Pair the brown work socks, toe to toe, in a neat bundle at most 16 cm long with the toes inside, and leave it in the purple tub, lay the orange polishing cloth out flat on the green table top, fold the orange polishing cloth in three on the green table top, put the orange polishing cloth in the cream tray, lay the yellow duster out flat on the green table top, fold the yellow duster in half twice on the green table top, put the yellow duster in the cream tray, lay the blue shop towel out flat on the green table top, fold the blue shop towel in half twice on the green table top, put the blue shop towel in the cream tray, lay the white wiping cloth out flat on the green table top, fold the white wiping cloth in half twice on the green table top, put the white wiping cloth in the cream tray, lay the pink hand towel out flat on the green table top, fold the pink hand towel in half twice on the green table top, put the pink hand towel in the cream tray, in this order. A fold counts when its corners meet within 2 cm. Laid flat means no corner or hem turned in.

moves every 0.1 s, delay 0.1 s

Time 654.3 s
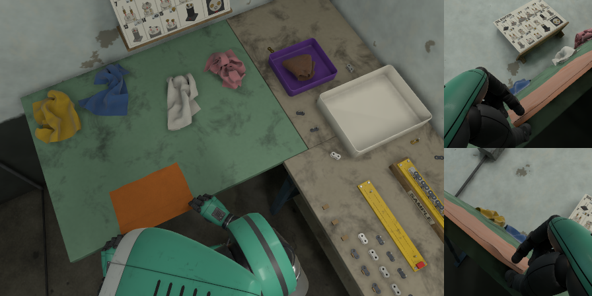C567 R478801321436564542446423535000t515536624i516559624m506543573r490540565l479539558e561753230 L421800292504565576497576435004t515467624i516440625m506456574r489460566l479461560e386740179

Rt500498501i500501501l500500501 Lt500501500i500501500m500501500r501500500l499500500
Rt500501500 Lt500497499i500503499m500500499r501500500l500500499
Rt500506499i500495499m500500498r500500498l500500499 Lt500494498i501506498m500500497r500500498l501500498
Rt500502500i500497500m500500501r499500500l500500501e503500502 Lt500498501i500501501m500500501r500500501l501500501
Rt500502499i500498499m499500500r499500500l501500500 Lt499504501i499496501m500500502r500500501l500500501
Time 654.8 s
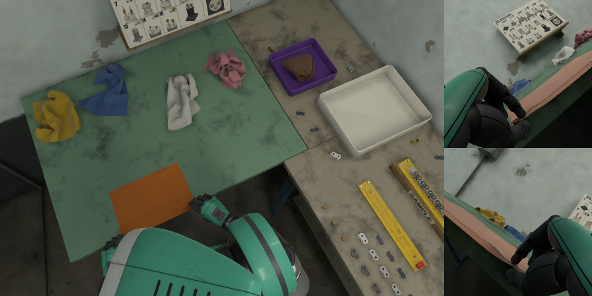C567 R478801321436564542446423535000t515538623i516556625m506543573r490540565l479539559e562752231 L421800292504565576497576436000t515463623i516445624m506457572r490460565l479461558e386740179

Rt500498501i500501501m500500501r500500501l500500501e505499503 Lt500499500i500501500m500500501r500499500
R500499500t500501500i500499500 Lt501492497i502508497m500500497r500500497l500500498
Rt501506498i501494498m500500498r500500498l500500498 Lt501489497i502510497
Rt501511496i502489496m500500497r500500497l501500497 Lt499501501i499497501m500500501r500500501l500500501
Rt500497501i500502501m500500501r500500501l501500500 Lt500501501i499499501
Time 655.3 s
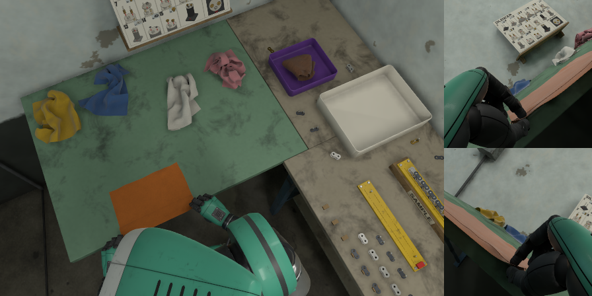C567 R478801321436564542446423535000t516540623i517555624m506544572r490540564l479539558e563752232 L421800292504565576497576436000t515462623i517446624m506457572r490460564l479461558e386740179

Rt499496502r500500502 Lt500496499i500504499m500500501r500499500l500499500
Rt499496502i499503502l500500502 Lt501490497i502510497m500500497r500500497l501500497
Ri499501501 Lt501492497i502508497l501499497
Rt500504500i500496500 Lm500500497r500500497l501499498
Rt500508499i501492499e503500502 Lt500491497i501509496m500500497r500500497l500500498
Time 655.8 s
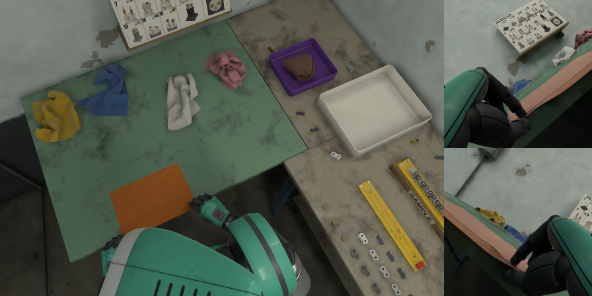C567 R478801321436564541446423535000t515537625i516557626m506543574r490540566l479539560e563752232 L421800292504565576497576436000t516461623i517446625m506457570r490459562l479460556e386740179

Ri501492498 Lm500500497l500500498
Rt500507500i501492498 Li501509497m500500497r500500497l500500498
Ri500497499 Lm500500497l500499498
Rt500504498i501494498 Lm500500497r500499497l500499498
Rt501511496i502487496m500500498r500500499l500500499 Lm500500497l500499498
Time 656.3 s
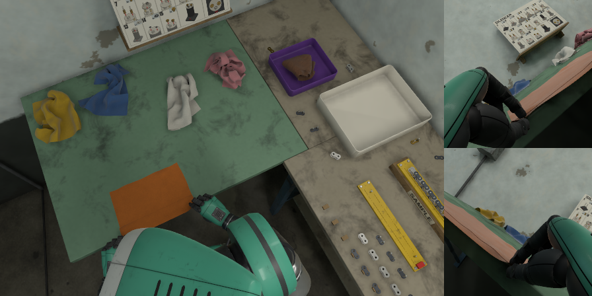C567 R478801321436564542446423535000t515540626i516555626m506543574r490540566l479539560e564752232 L421800292504565576497576436000t515461623i517446625m506456565r491459558l479459553e385740179

Rt502516494i503483494m500500497r500500497l501500497 Lm500499498
R500501500t502518494i503483494m500500497 Lm500499498r499499499l500499499
Rm500500497r500500497l501501497
Rm500500497r500500497 Lr499498499
Rm500500497r500500497l500500498
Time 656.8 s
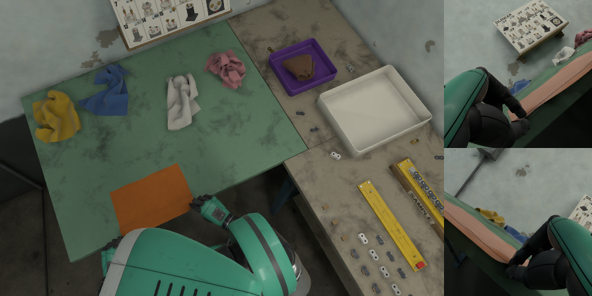C567 R478801321436564542446423535000t515540626i517553626m506544570r490540562l479540556e564752232 L421800292504565576497576436000t515461623i517446625m506455563r490458556l478458551e385740179

Rm500500497r500500497l500500498
Rm500500497r500501497l500500498
R499498500499500499500m500500497r500501497l500501498 L499498501499500500500
R499496500499500498500m500500497l500501498 L500495501498500500500
R499493500498500497500r500501498l500501498 L500493501497500500500
